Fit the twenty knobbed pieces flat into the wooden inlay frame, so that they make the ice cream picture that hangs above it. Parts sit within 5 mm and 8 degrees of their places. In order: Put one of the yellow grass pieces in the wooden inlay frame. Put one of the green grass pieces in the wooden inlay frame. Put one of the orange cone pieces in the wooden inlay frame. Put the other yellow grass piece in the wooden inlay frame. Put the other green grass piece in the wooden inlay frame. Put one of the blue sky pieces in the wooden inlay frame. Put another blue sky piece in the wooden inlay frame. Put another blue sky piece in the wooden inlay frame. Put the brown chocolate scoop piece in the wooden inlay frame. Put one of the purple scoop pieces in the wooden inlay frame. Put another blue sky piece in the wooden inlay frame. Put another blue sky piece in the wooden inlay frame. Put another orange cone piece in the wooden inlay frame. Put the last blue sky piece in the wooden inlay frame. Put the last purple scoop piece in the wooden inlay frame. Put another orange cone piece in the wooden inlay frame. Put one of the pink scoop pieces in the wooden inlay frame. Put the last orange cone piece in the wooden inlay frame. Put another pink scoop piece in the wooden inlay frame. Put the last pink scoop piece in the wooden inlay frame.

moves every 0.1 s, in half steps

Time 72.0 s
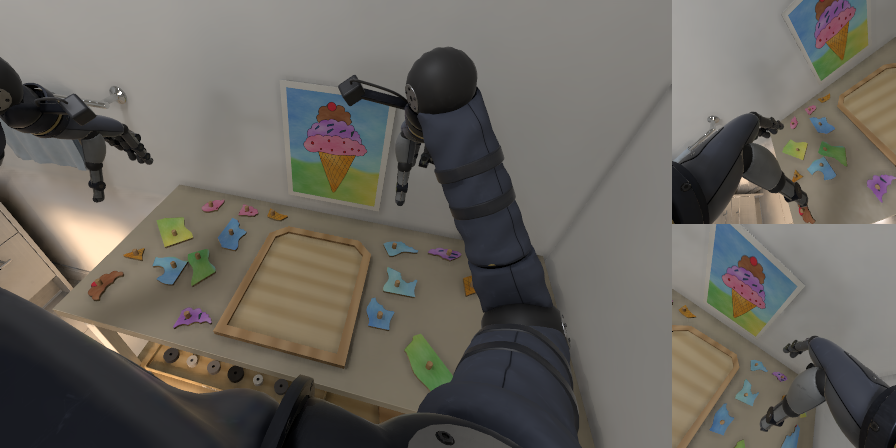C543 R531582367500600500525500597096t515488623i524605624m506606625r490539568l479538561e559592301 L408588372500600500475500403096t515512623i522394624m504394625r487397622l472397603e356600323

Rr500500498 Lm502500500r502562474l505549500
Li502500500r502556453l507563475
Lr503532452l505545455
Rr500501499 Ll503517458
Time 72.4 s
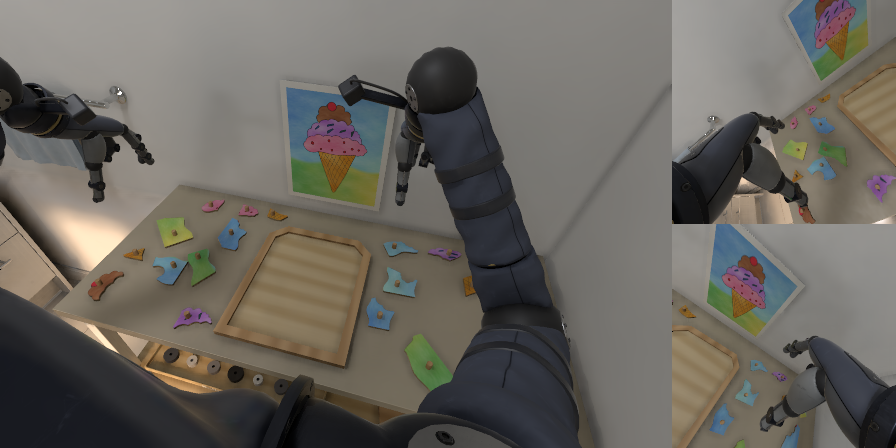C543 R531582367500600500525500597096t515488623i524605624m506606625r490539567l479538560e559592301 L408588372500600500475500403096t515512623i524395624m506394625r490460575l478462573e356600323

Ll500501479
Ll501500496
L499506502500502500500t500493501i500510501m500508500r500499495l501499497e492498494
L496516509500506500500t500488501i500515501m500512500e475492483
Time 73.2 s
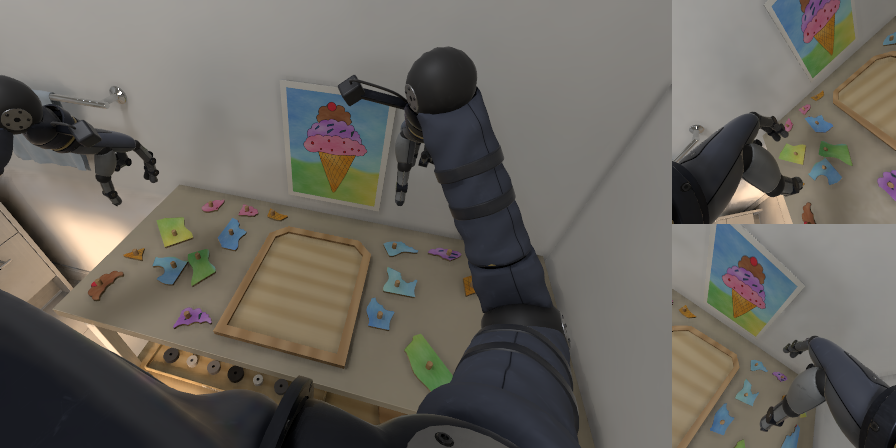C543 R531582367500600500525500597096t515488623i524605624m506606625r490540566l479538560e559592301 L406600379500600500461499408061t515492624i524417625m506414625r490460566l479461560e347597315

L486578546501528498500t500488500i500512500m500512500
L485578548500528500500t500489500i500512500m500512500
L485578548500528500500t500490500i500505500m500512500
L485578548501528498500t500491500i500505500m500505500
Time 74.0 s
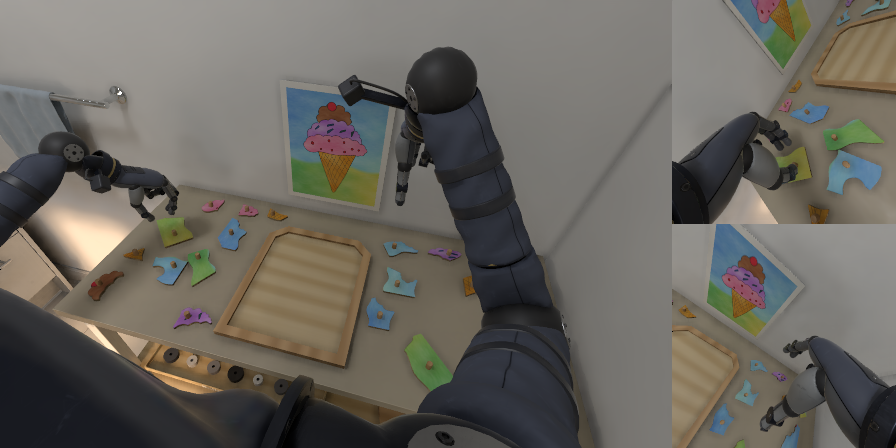C543 R531582367500600500525500597096t515488623i524605624m506606625r490540566l479538560e559592301 L399635400501600499425500433028t515475624i524432625m506432625r490460566l479461560e351603313

L487574544502528501500t500498500i500501500m500501500r501500500l501500500
L488566540503524499500t500493499i499504499m500503499r500500499l500500499
L491554532503520499500t499505502i500497501m500498501r500500501l500500501
L493538522502514501500t500503501
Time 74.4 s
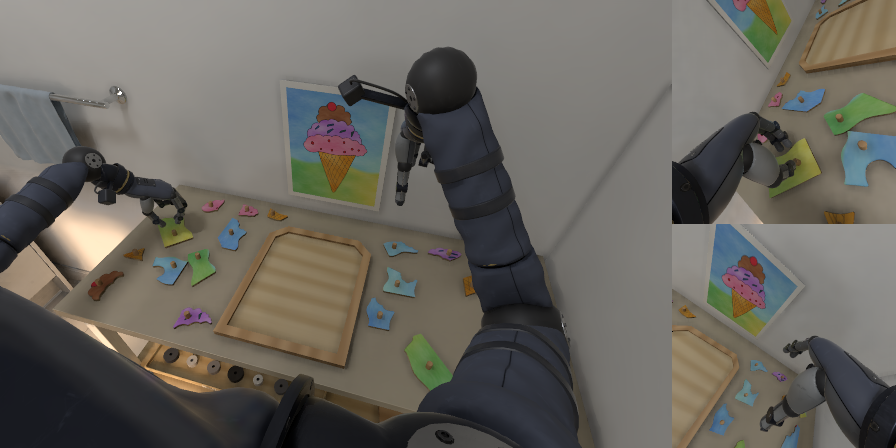C543 R531582367500600500525500597096t515488623i524605624m506606625r490540566l479538560e559592301 L397649408500600500415500447022t515471624i523435625m506434625r490460565l478461559e358604320

L496524514502508501500
L498510506500504500500
Lt500501500
hold
hold
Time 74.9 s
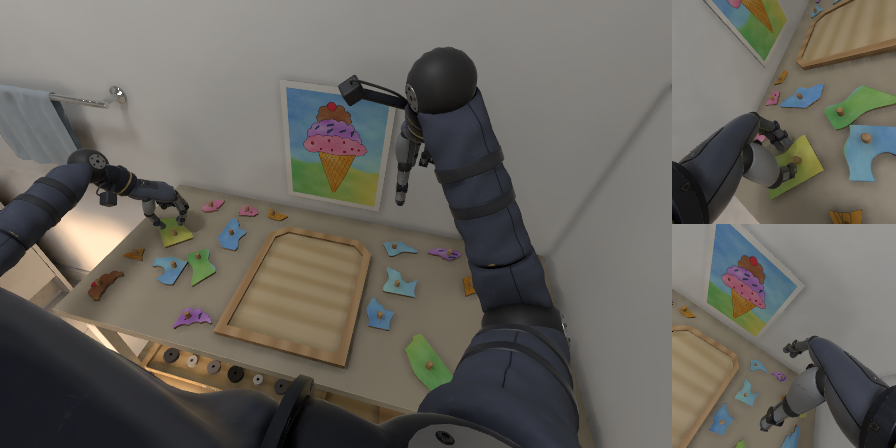C543 R531582367500600500525500597096t515488623i524605624m506606625r490540566l479538560e559592301 L396651409500600500414500450026t515474624i523433625m506433625r490460566l478461559e360604323

L498514499
L496530499
L497532498
L498526499
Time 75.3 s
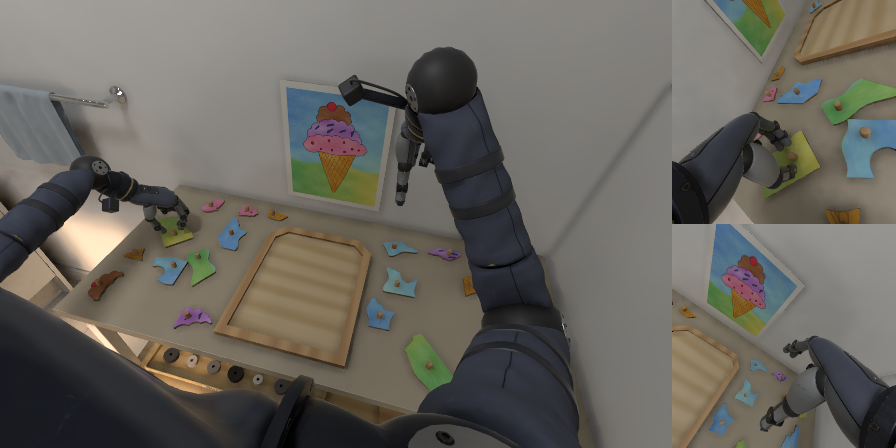C543 R531582367500600500525500597096t515488623i524605624m506606625r490540566l479538560e559592301 L396656409500600500414500449026t515474624i523433625m506433625r490460566l478461559e361605322

L500518500
L501512498
hold
hold
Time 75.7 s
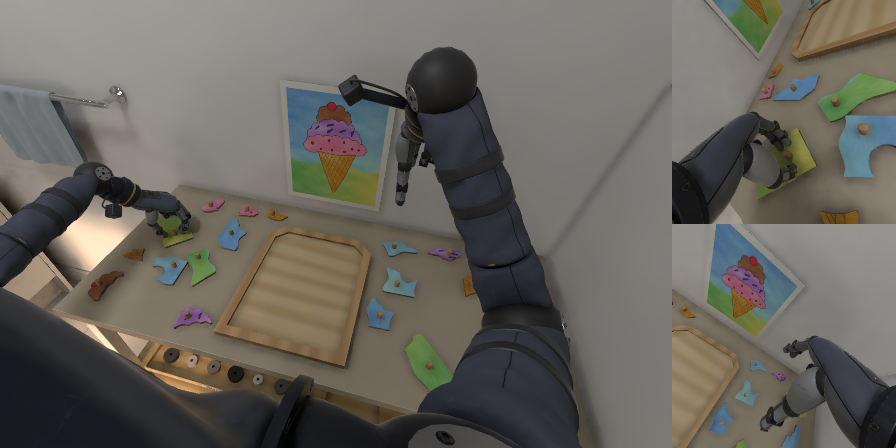C543 R531582367500600500525500597096t515488623i524605624m506606625r490540566l479538560e559592301 L396659409500600500414500449026t515474624i523433625m506433625r490460566l478461559e362606322

hold
Lt500495500i500505500m500504500
hold
Lt500495500i500505500m500505500
Lt500496500i500505500m500505500
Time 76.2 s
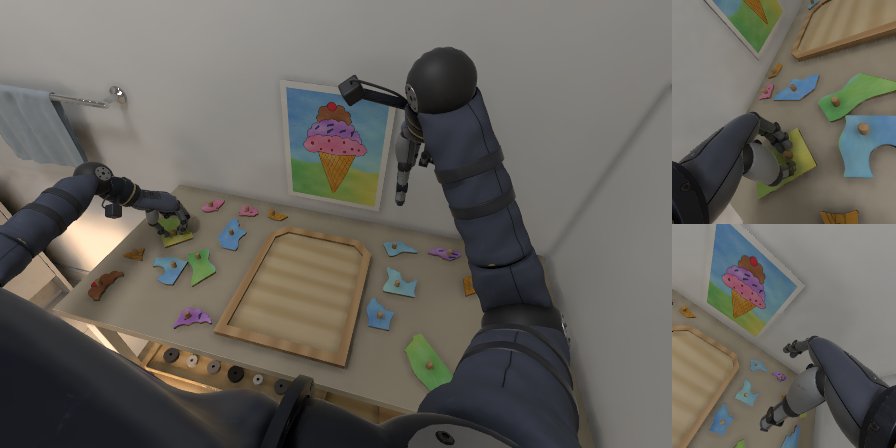C543 R531582367500600500525500597096t515488623i524605624m506606625r490540566l479538560e559592301 L396659409500600500414500449017t515469624i523437625m506437625r490460566l478461559e362606322

Lt500496500i500505500m500505500
Lt500496500i500505500m500505500
Lt500496500i500505500m500505500
Lt500496500i500505500m500505500
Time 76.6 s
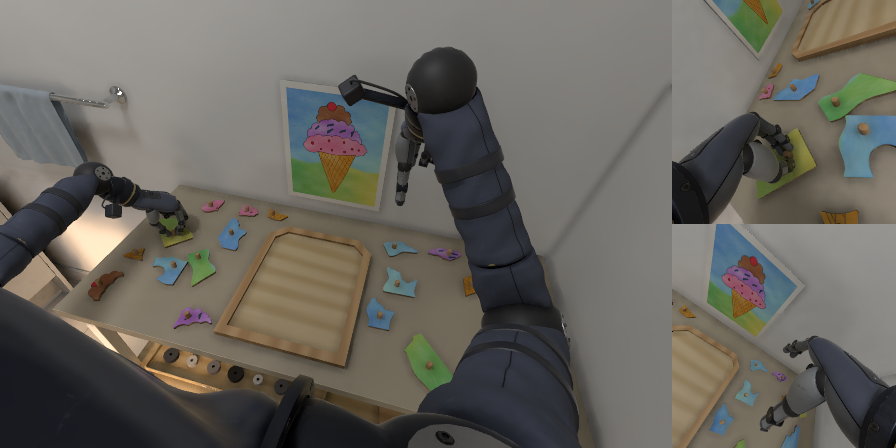C543 R531582367500600500525500597096t515488623i524605624m506606625r490540566l479538560e559592301 L396659409500600500414500449007t515465624i523443626m506443625r490460566l478461559e362606322

Lt500499500m500505500
Lt500498499i500502499m500501499
Lt501491497i499504498m500502498r500500499l501500499
Lt501484495i499506498m500504497r500500497l501500497
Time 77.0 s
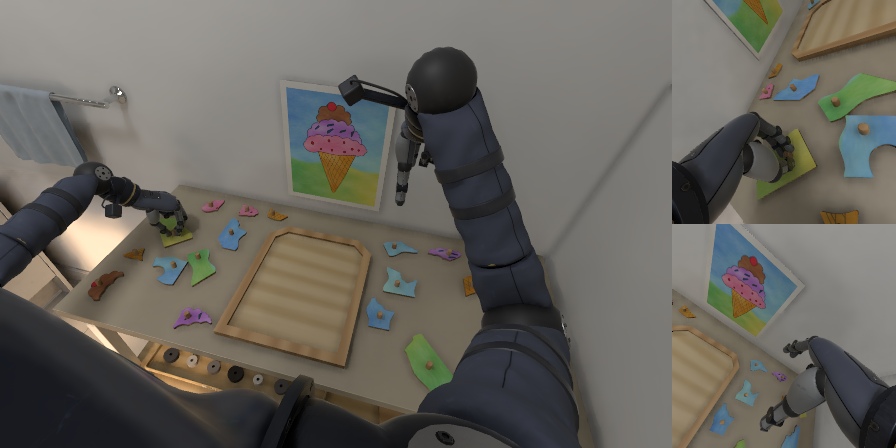C543 R531582367500600500525500597096t515488623i524605624m506606625r490540566l479538560e559592301 L396659409500600500414500449004t515464624i524445625m506445625r490460565l479461559e362606322

Lt502482494i498508497m500507497
L500500500i498509496m500508496r500500497
Li498509496r500500497l501500498
Lm499509496l501499498
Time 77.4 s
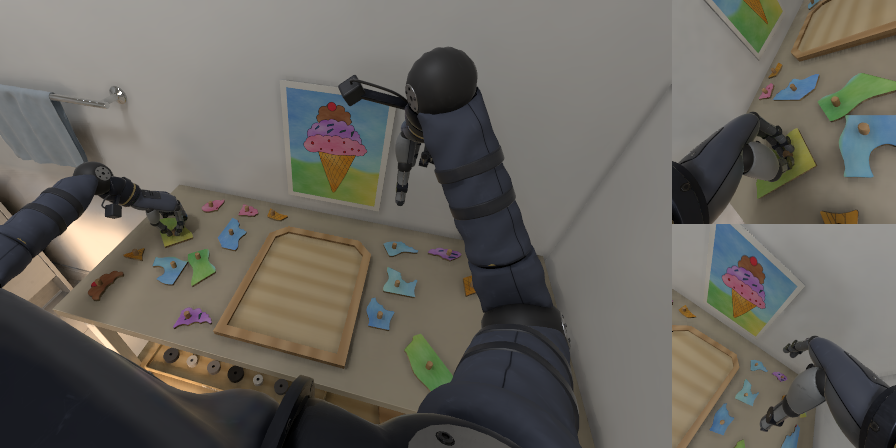C543 R531582367500600500525500597096t515488623i524605624m506606625r490540566l479538560e559592301 L396659409500600500414500449002t516462624i524446625m506445625r490460562l479460556e362606322

Lr500500497l500500498
Lr500500497l500500498
hold
L500492500t501484494m500507497r500499497l500499498
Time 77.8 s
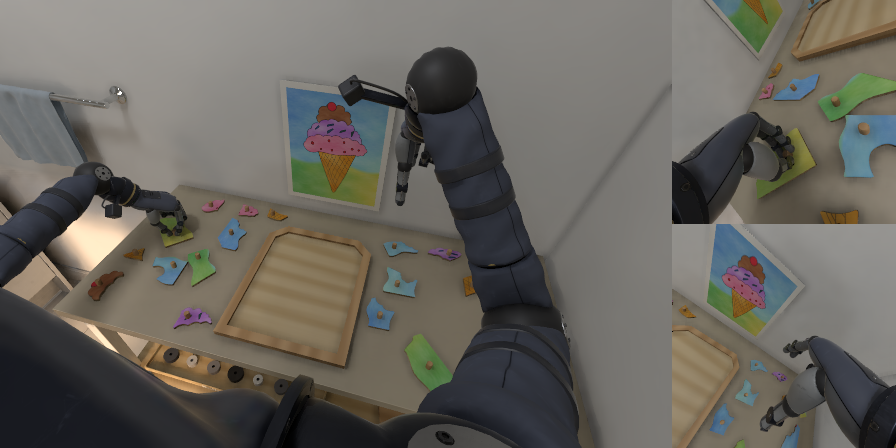C543 R531582367500600500525500597096t515488623i524605624m506606625r490540566l479538560e559592301 L396659409500600500414500449001t516462624i524446625m505446625r490460559l479460553e362606322

L500480500
L500460500
L499442497r500499499l500499499
L515442488500496500500
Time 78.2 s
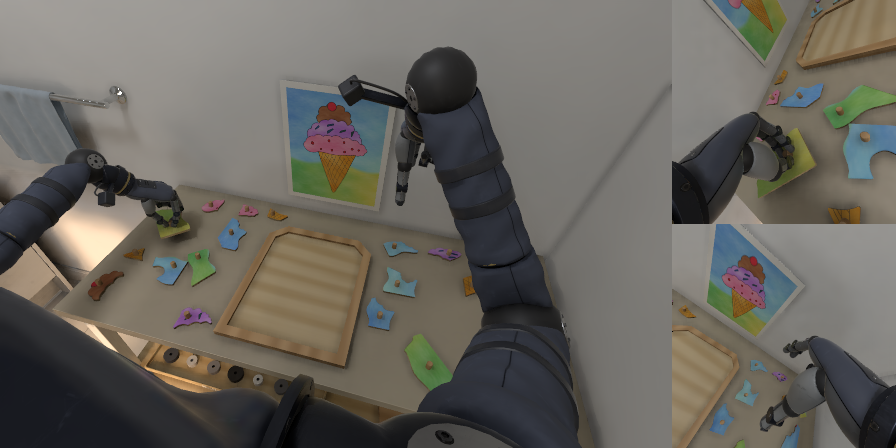C543 R531582367500600500525500597096t515488623i524605624m506606625r490540566l479538560e559592301 L396649409500600500414500449001t515462624i524446625m505446625r490459557l478459552e360604322

L542456470500490500500
L564474454500486500500r499499499
L572488450500486500500
L575498449500484500500e509530468
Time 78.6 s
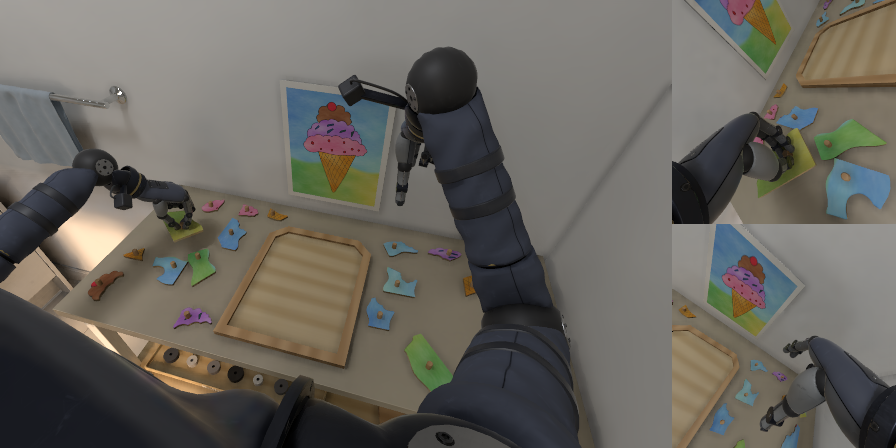C543 R531582367500600500525500597096t515488623i524605624m506606625r490540566l479538560e559592301 L410644399500600500420500440001t515462624i524446625m505446625r490458556l478458551e357606316

L575502449500484500500
L574500446499484497500
L574500446499484497500
L576500447500484500500
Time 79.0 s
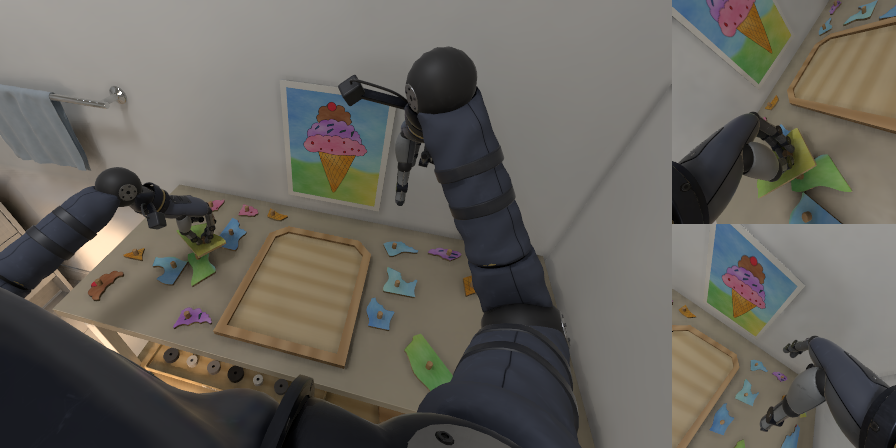C543 R531582367500600500525500597096t515488623i524605624m506606625r490540566l479538560e559592301 L426644387501600500428501431001t515462624i524446625m505446625r490458556l478458551e361613310

L578500449500484500500
L576500447500484500500
L576498447500484500500
L576498447500484500500
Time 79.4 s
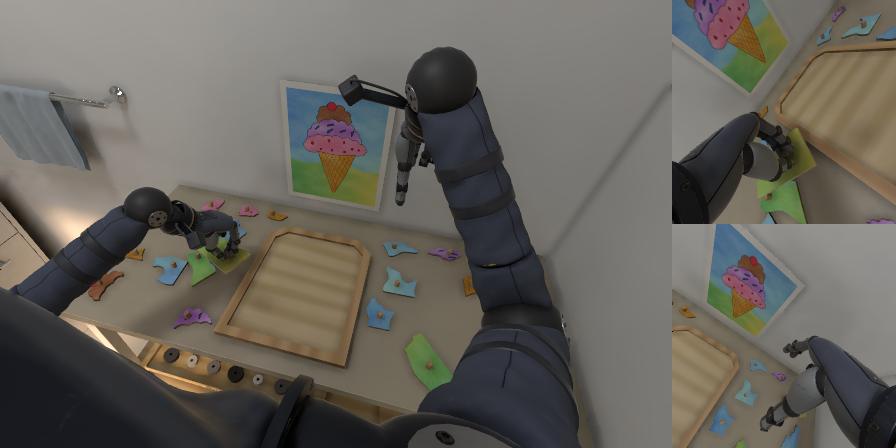C543 R531582367500600500525500597096t515488623i524605624m506606625r490540566l479538560e559592301 L443644376501600501437501422001t515462624i524446625m505446625r490458556l478458551e370620306

L574500446500484500500
L574500446500484500500
L576500447500484500500
L576500447500484500500
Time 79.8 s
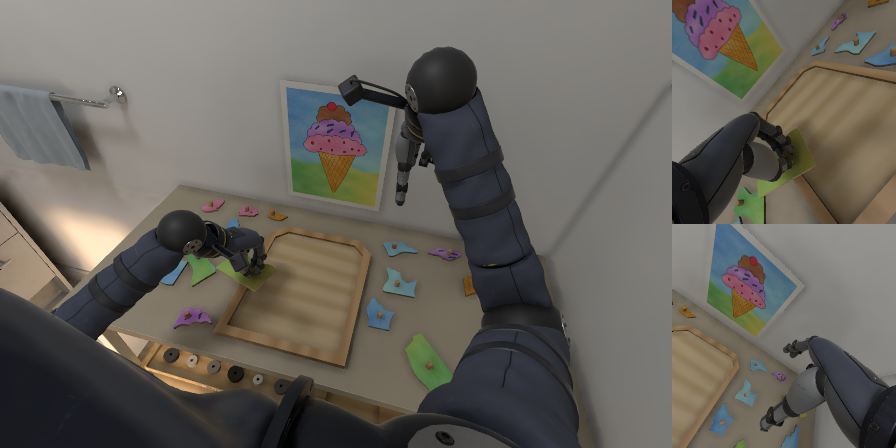C543 R531582367500600500525500597096t515488623i524605624m506606625r490540566l479538560e559592301 L460644364501600501448501415001t515462624i524446625m505446625r490458556l478458551e384627301

L577500446499484502500
L576500447500484500500e557508497
L576500447500484500500e538496523
L573502448500484500500e538492533
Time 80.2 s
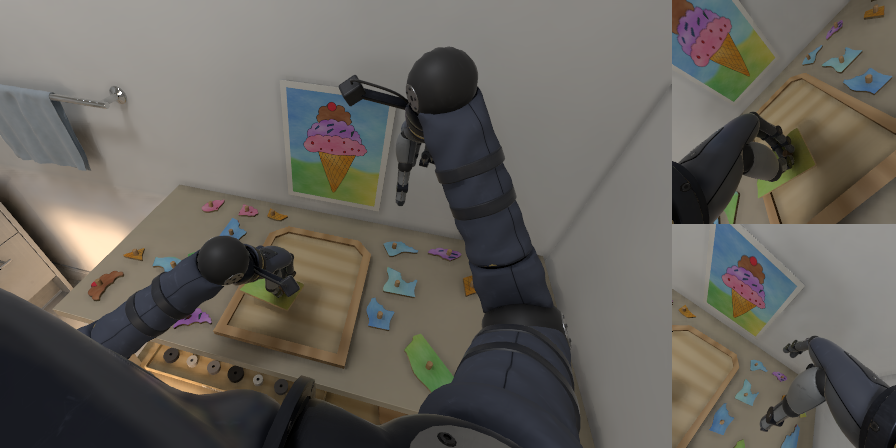C543 R531582367500600500525500597096t515488623i524605624m506606625r490540566l479538560e559592301 L477644352500600501459501409001t515462624i524446625m505446625r490458556l478458551e396629301

L573502448500484500500e556498513
L573500448500484500500e571504487
L574502446498484499500e577504475
L566514452498486499500e563502475
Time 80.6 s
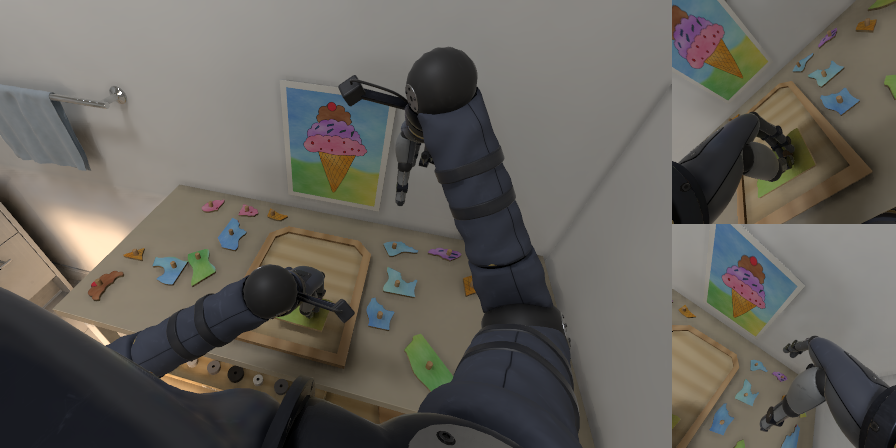C543 R531582367500600500525500597096t515488623i524605624m506606625r490540566l479538560e559592301 L493645340501600500471501404001t515461624i524446625m505446625r490458556l478458551e411629300

L547532466500492500500e533498493
L526540483500496500500e506496509
L508536496e494500506
L500526500e493502500
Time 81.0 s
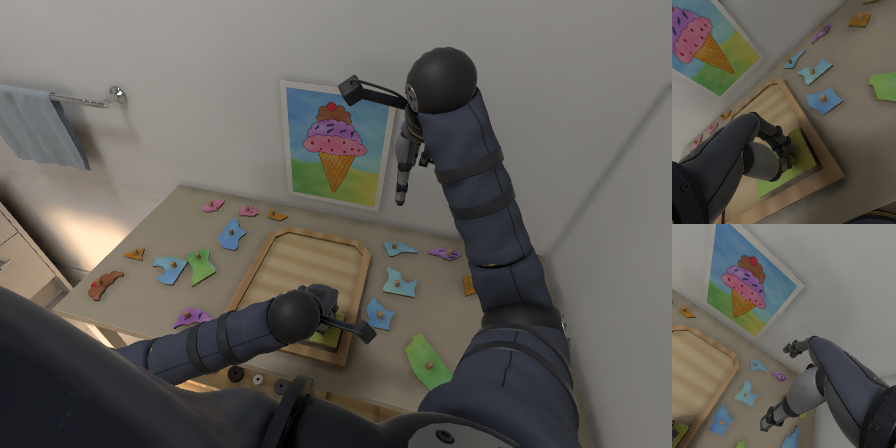C543 R531582367500600500525500597096t515488623i524605624m506606625r490540566l479538560e559592301 L498653337500600501474501404001t515461624i524446625m505446625r490458556l478458551e415628299

hold
hold
hold
hold
hold
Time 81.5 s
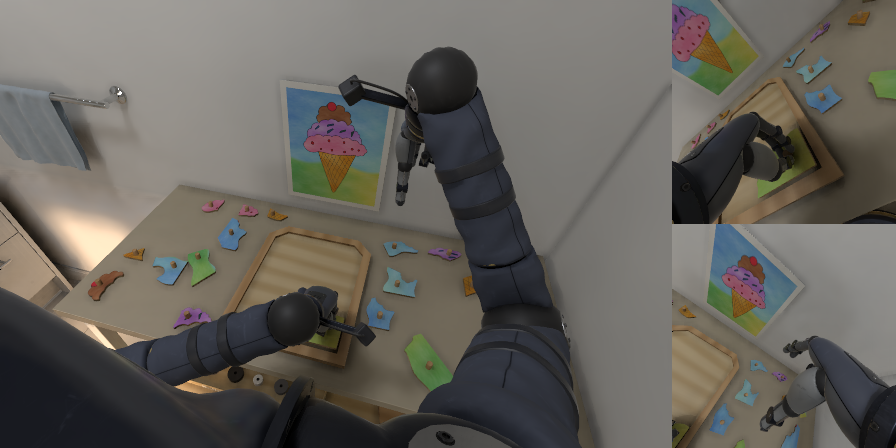C543 R531582367500600500525500597096t515488623i524605624m506606625r490540566l479538560e559592301 L498654337501600500474501404001t515461624i524446625m505446625r490458556l478458551e414629299

L499502497503498502500
L503502492509498504500
L503504492509498504500
L502508497
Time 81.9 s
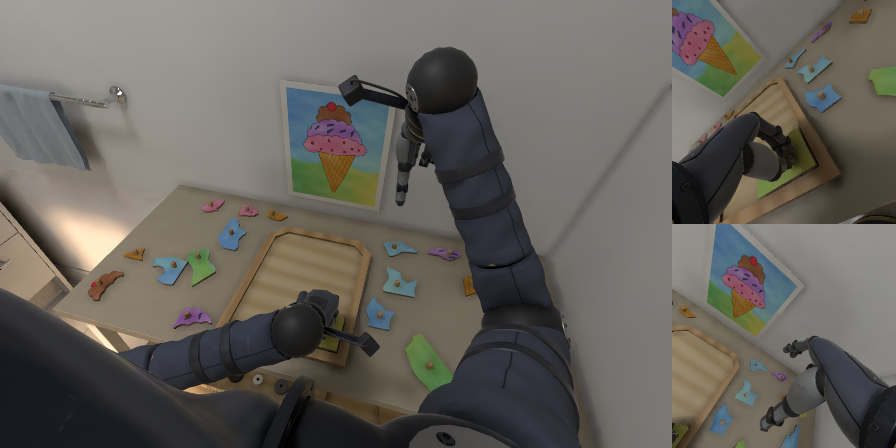C543 R531582367500600500525500597096t515488623i524605624m506606625r490540566l479538560e559592301 L498655336498600506475505403000t515461624i524446625m505446625r490458556l478458551e415629298

L501510498
L500510500
L500508500
hold
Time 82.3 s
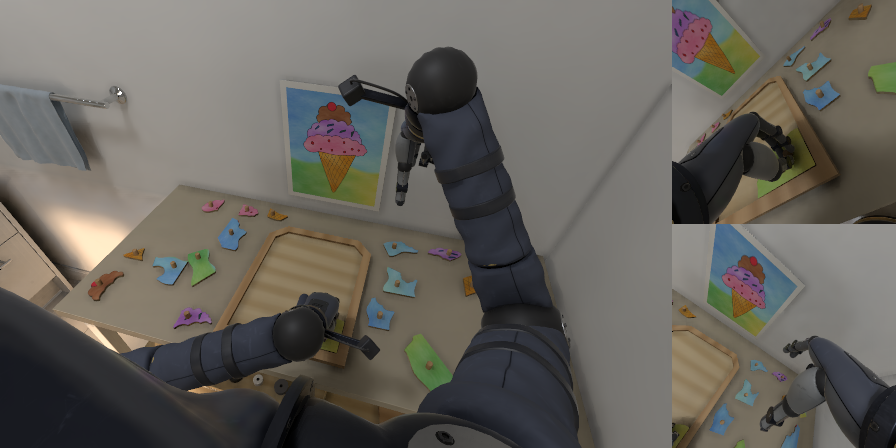C543 R531582367500600500525500597096t515488623i524605624m506606625r490540566l479538560e559592301 L498657336498600506475505403000t515461624i524446625m505446625r490458556l478458551e415629298

L500500500
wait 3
L500500500500502500500
L499500497498502499500
hold
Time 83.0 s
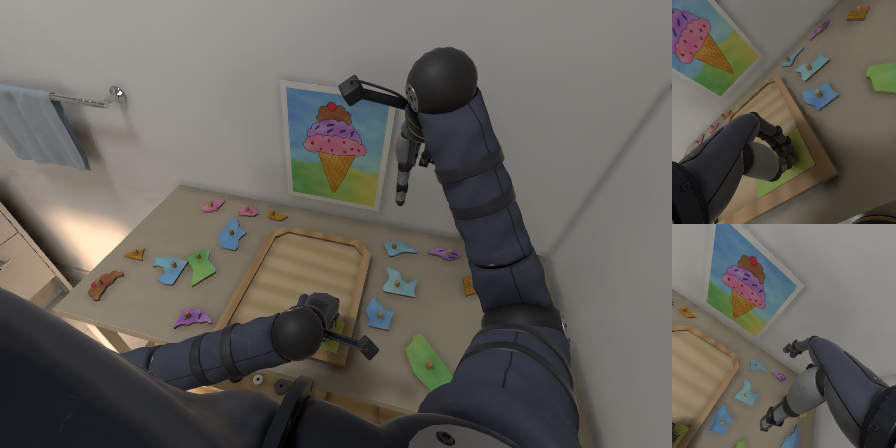C543 R531582367500600500525500597096t515488623i524605624m506606625r490540566l479538560e559592301 L498657336499600505474504404000t515461624i524446625m505446625r490458556l478458551e414629298

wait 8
L501500498
hold
hold
hold
Lt501487495i498507498m500505497r500499500
Lt500496498i499500499m501498499r500501504l500500501
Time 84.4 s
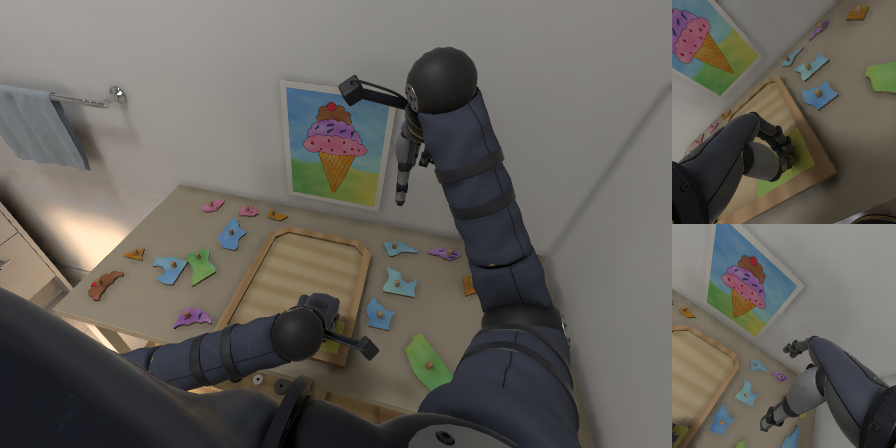C543 R531582367500600500525500597096t515488623i524605624m506606625r490540566l479538560e559592301 L498657336499600505474504404001t515461624i525445625m505446625r490458556l478458551e414629298

Lt500507500i499491500m501491500r500502508l501502505
Lt500511501i500490501m501489501l501502507
Lt500512501i500490500m501490501
Lt500507501i500495500m500495500r500500502l500501504
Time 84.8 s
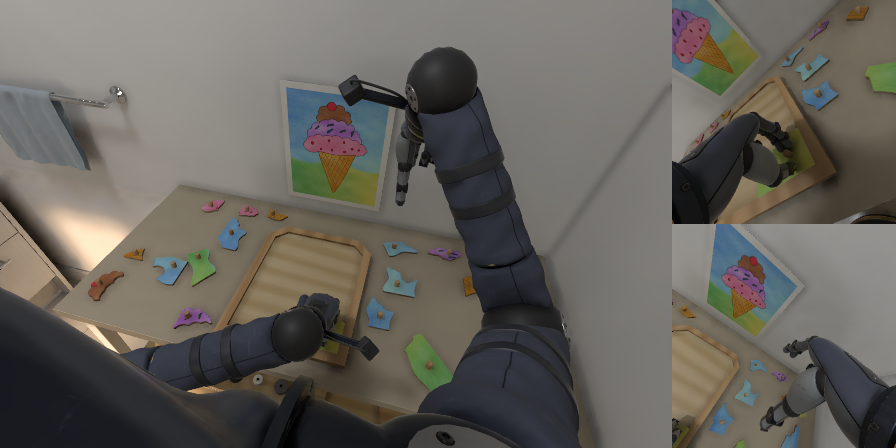C543 R531582367500600500525500597096t515488623i524605624m506606625r490540566l479538560e559592301 L498657336499600505474504404022t515471624i524435626m506434626r490460564l479460558e414629298

Lt500502500i499499499r500500502
Lm500501500
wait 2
R501506496500494500500t500504501i500493501m500496500 L500486500t500501500i500499500m500499500
R504512491500488500500t500512501i500485501m500488500e523502477 L499470502500502500500
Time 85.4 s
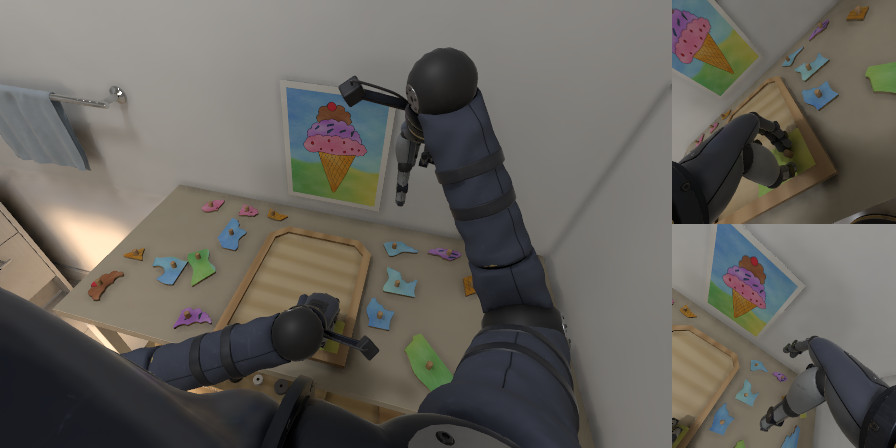C543 R531582367500600500523500597096t515488623i524604625m506605625r490540566l479538560e560592301 L498655336499600505474504404023t515472624i523434625m506434625r490460566l479461560e415629298

R507522483500482500500t500511501i500486501m500488500e540498462 L492456504500504500500
R510530478500476500500t500513500i500489500m500488500e546500449 L480450508500504500500
R512536474500470500500t500512500i500489500m500488500e547502440 L453464519500510500500
R512540472500464500500t500513500i500489500m500488500e541508436 L427484533499518502500
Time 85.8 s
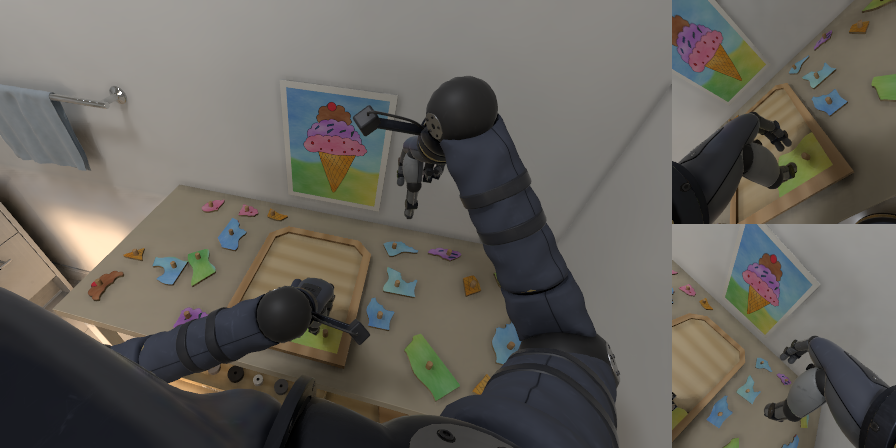C543 R533588362501600500506500600069t515504624i524586626m506590625r490540566l479538560e569592290 L493646338499600505469505405025t515473624i523434625m506433625r490460566l479461560e411628301

R510542471499464502500t500513500i500489500m500488500 L414496539499522502500
R510540471499464502500t500512500i500488500m500488500 L414498539500522500500
R513540470502464501500t500510500i500488500m500488500 L417500538498520499500e398480523
R516540470502464501500t500509500i500494500m500488500 L418500537497520501500e398472523
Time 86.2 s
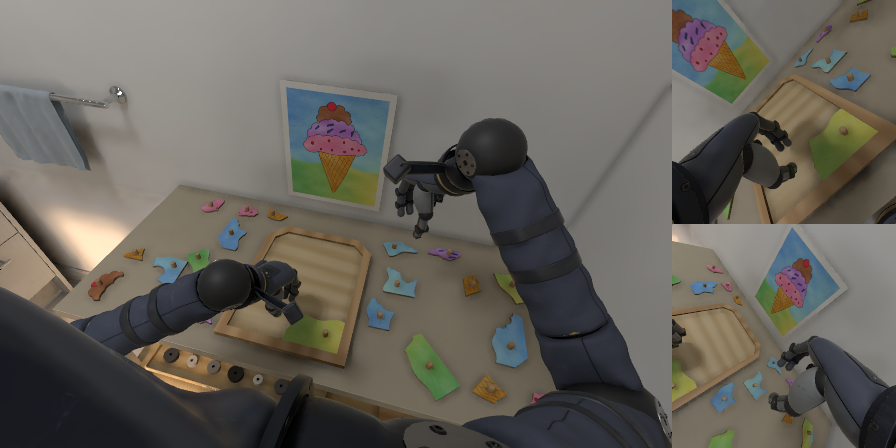C543 R535598356500600500477500597039t515519624i524572626m506574625r490540566l479538560e575596276 L474646347500600504454504411025t515473624i523433625m506433625r490460566l479461560e389626306

R514542471500464500500t500508500i500495500m500495500 L418498537499520502500e400464517
R513542470500464500500t500503500m500496500 L417498538500520500500
R511544469500464500500t500503500 L416500540500520500500
R513544470500464500500t500504499i499496499m500496499r500500499l500501499 L414500539497522501500
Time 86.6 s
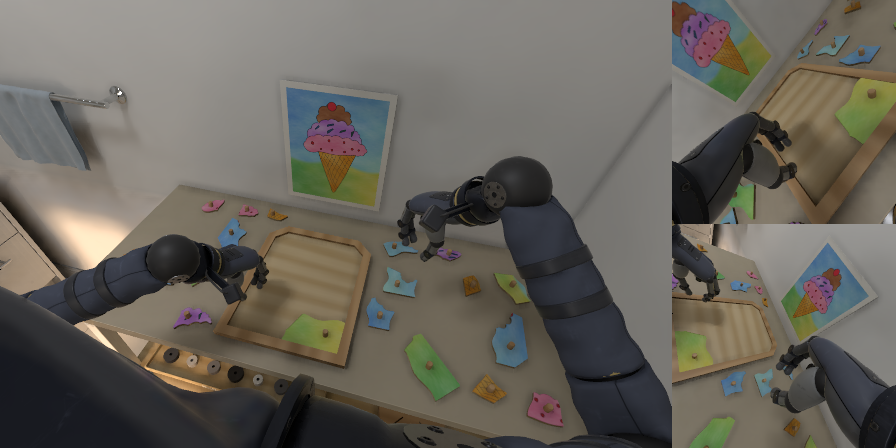C543 R538607349500600501451500587027t515525624i524567626m506567625r490540566l479538560e578597264 L456646355499600504441503419025t515473624i523433625m506433625r490460566l479461560e367616309

R513542470500464500500t500502500i500500499m501499500r499500500 L414500539497522501500
R513542473499464502500 L416500540500520500500
R513544473500464500500i500502500 L415500537500520500500
R512544472500464500500 L415500537498520499500
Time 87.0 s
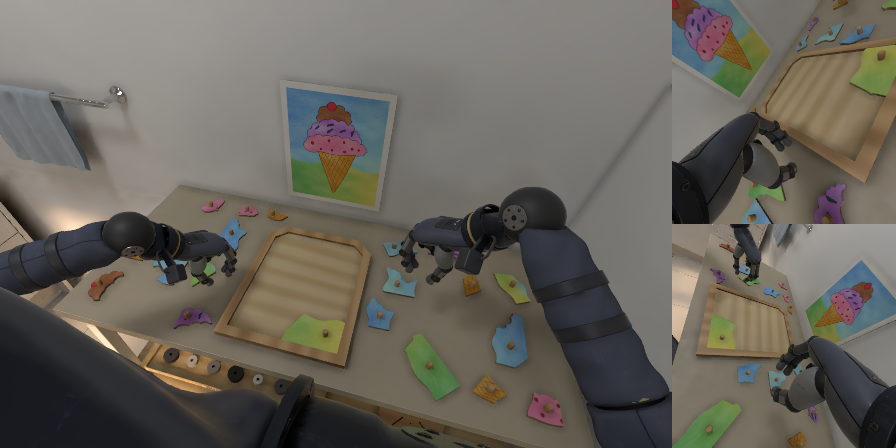C543 R541617343500600501429499571024t515527624i524566625m507566625r490540566l479539559e579596256 L437646363500600503428502430025t515473624i523433625m506433625r490460566l479461560e348601310

R513542470498464499500 L415500537498520499500
R513540470498464499500 L414502539497520501500
R513540470500464500500 L414502539497520501500
R513542470500464500500 L416500540500522500500
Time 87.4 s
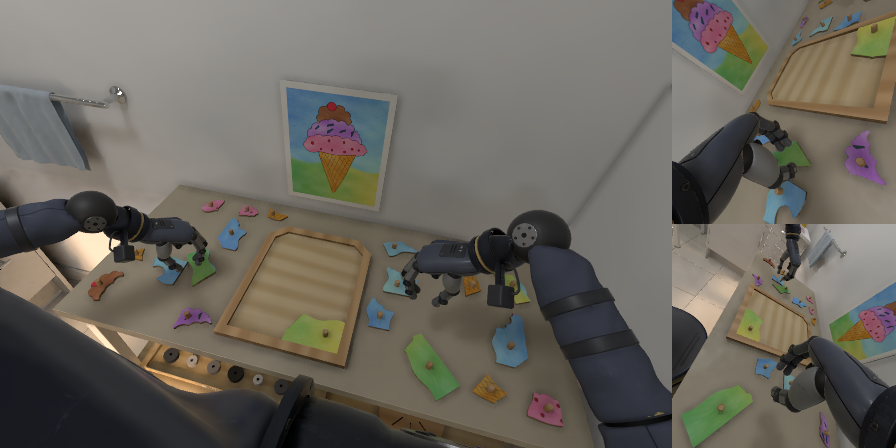C543 R544626336500600500413500548025t515527624i523567625m507566625r490540566l479539559e580596252 L418646372500600502418501442025t515473624i523433625m506433625r490460566l479461560e336585310

R513542470500464500500 L417500538500522500500
R511542469500464500500 L417500538498520499500
R513540470498464499500 L417500538497520501500
R512540472498464499500 L415500537497522501500
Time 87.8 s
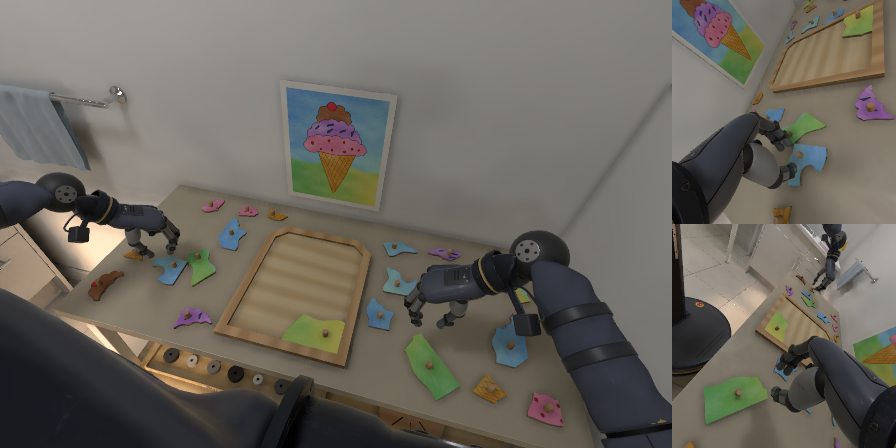C543 R547635329500600500403500523025t515527624i523567625m507566625r490540566l479539559e580597250 L400646381500600501410501456025t515473624i523433625m506433625r490460566l479461560e333578309

R512542472500464500500 L415502537500522500500
R512544472500464500500 L418506537500522500500
R511548473500468500500 L430512533499518502500
R509548479500476500500 L446518527499514502500
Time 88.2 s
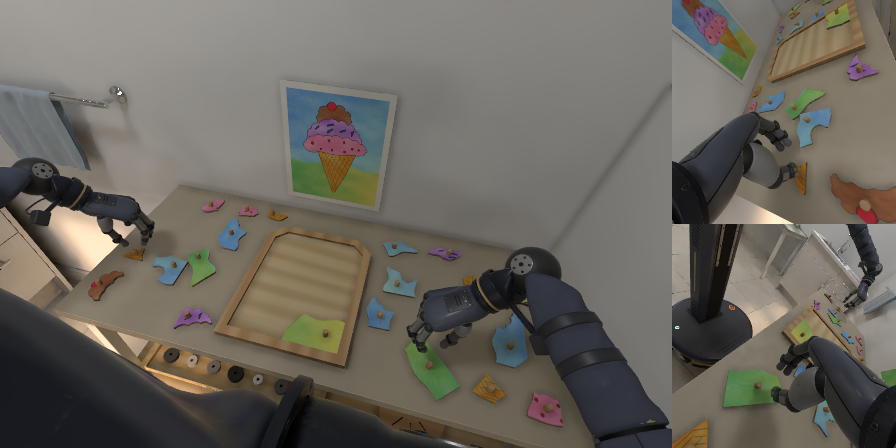C543 R549645323500600501400500496025t515527624i523567625m507566625r490540566l479539559e579598250 L382647389501600500405501470025t515473624i523433625m506433625r490460566l479461560e335580312

R505544489498486499500 L468526515499508502500
R504534498 L489530505500504500500
R500518500 L500520500
hold
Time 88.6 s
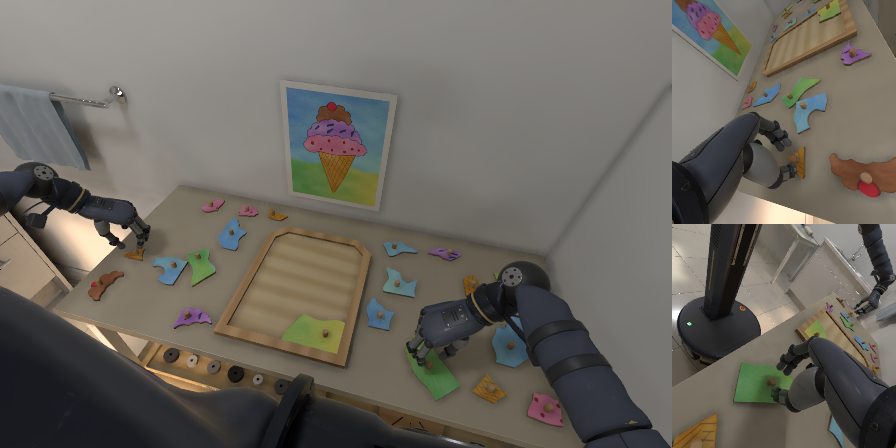C543 R550652322500600500401500490025t515527624i523567625m507566625r490540566l479539559e578600251 L378652391501600500403501474025t515473624i523433625m506433625r490460566l479461560e337584314

hold
hold
hold
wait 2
R503512499
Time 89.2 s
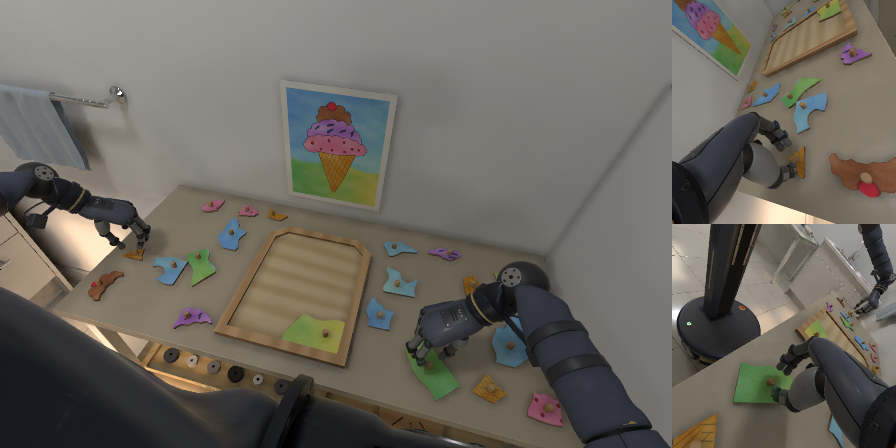C543 R550652322500600500401500490025t515527624i523567625m507566625r490540566l479539559e578600251 L378652391501600500403501474025t515473624i523433625m506433625r490460566l479461560e337584314

R504524498
R502526497
R501520498
R501514498
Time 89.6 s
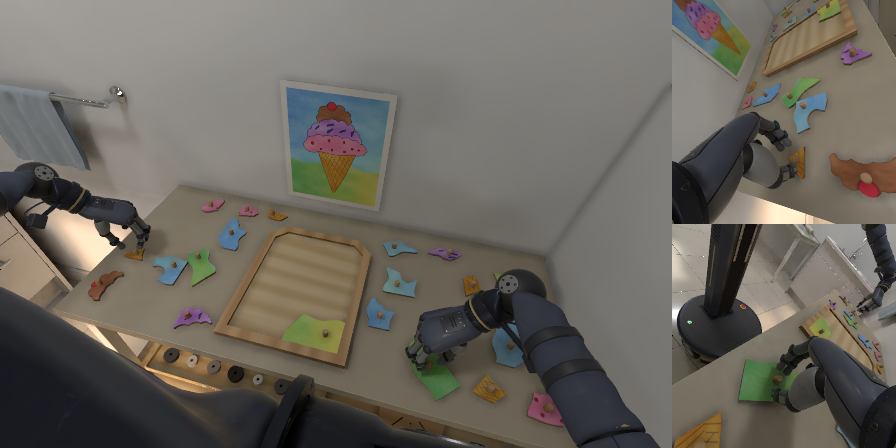C543 R550657321500600500400500490025t515527624i523567625m507566625r490540566l479539559e577601250 L378652391501600500403501474025t515473624i523433625m506433625r490460566l479461560e337584314

R500510500
hold
hold
hold
Rt500506500i500496500m500495500
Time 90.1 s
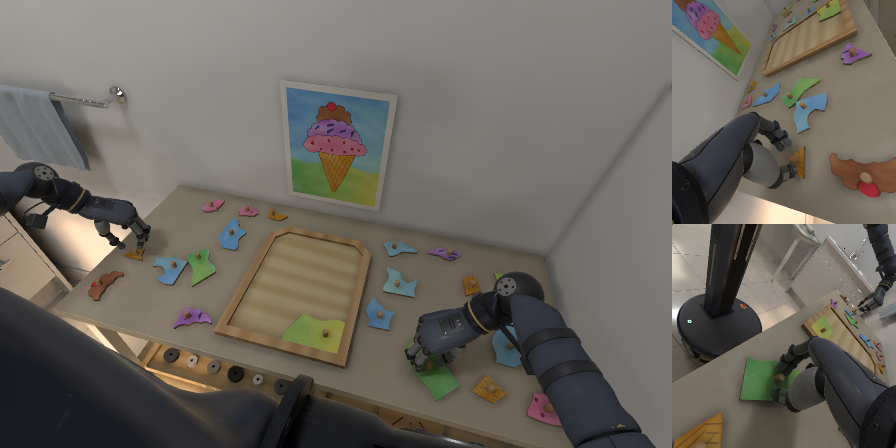C543 R550659321500600500401500490024t515527624i523567625m507566625r490540566l479539559e576601251 L378652391501600500403501474025t515473624i523433625m506433625r490460566l479461560e337584314

hold
Rm500495500
Rt500505500i500496500m500494500
Rt500504500m500495500
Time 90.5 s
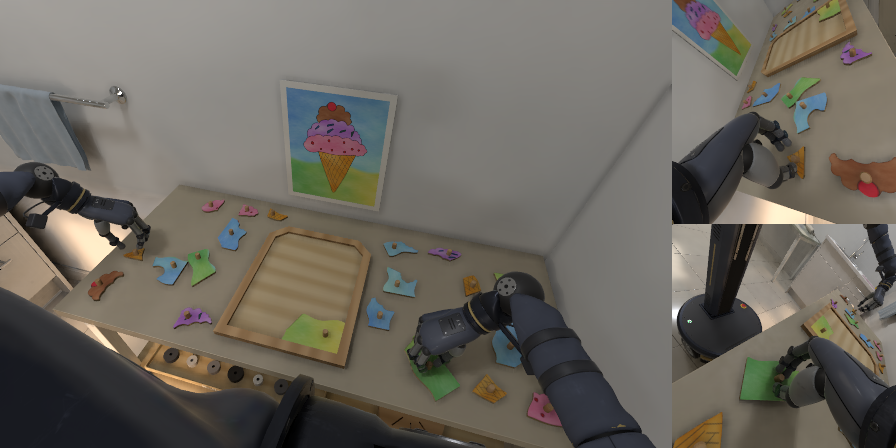C543 R550658321500600500400500490011t515534625i523562625m507559626r490540566l479539559e576601251 L378652391501600500403501474025t515473624i523433625m506433625r490460566l479461560e337584314

Rt500504500i500496501m500494500
Rt500505500i500496501m500494500
Rt500505500i500495500m500497500
Rt500501499i500496499
